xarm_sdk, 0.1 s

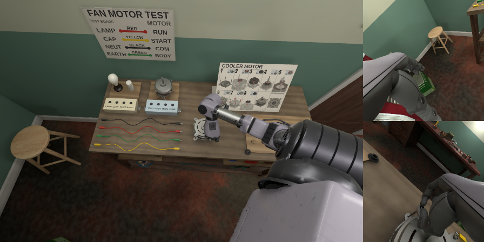R 220 -413 74, 0 -1 -100, -63 77 -1, 0, tips 15 36 108, 22 55 110, 5 44 67, -11 40 59, -27 38 54. L 266 414 198, 0 0 -100, -99 -14 0, 96, tips 15 12 123, 26 -105 124, 5 -106 125, -16 -106 122, -40 -102 103. Base. Head -57 65. Camera 193 -51 953, 23 -35 -91, -84 -54 0
right.set_servo_cartesian([219.6, -412.8, 73.6, -179.6, -0.5, -140.8])
right.set_gripper_position(0)
right.move_thumb(15.1, 35.9, 108.0)
right.move_index(21.6, 55.4, 109.6)
right.move_middle(5.0, 43.6, 66.8)
right.move_ring(-11.4, 40.0, 58.9)
right.move_little(-27.2, 37.8, 54.0)
left.set_servo_cartesian([265.6, 414.2, 197.6, 179.8, 0.0, -82.0])
left.set_gripper_position(850)
left.move_thumb(15.0, 12.0, 123.1)
left.move_index(25.9, -105.5, 124.4)
left.move_middle(5.0, -106.2, 125.3)
left.move_ring(-16.1, -106.3, 121.7)
left.move_little(-39.7, -102.0, 103.2)
base.move(0.0, 0.0, 0.0)
head.move(-57.0, 65.0)

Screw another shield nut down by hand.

right.set_servo_cartesian([220.5, -413.9, 72.7, -180.1, -0.1, -170.4])
right.set_gripper_position(5)
right.move_thumb(16.5, 43.2, 104.8)
right.move_index(20.6, 46.4, 104.7)
right.move_middle(5.0, 43.6, 64.7)
right.move_ring(-11.4, 40.9, 57.2)
right.move_little(-27.2, 38.9, 52.1)
left.set_servo_cartesian([265.4, 414.2, 197.5, 179.8, 0.1, -82.0])
left.move_thumb(15.0, 11.9, 123.1)
left.move_index(25.9, -105.4, 124.4)
base.move(-0.1, 0.0, 0.0)
